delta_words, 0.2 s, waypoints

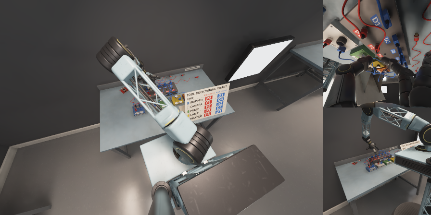R -76 809 740, 48 86 -14, 29 0 96, 22, tips 0 -24 176, 30 125 157, 0 22 178, -30 125 157. Camera 1790, 0 85 53, 100 0 0

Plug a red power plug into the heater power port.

R up 15 open 1t500500500i500500500m500500500r500500500
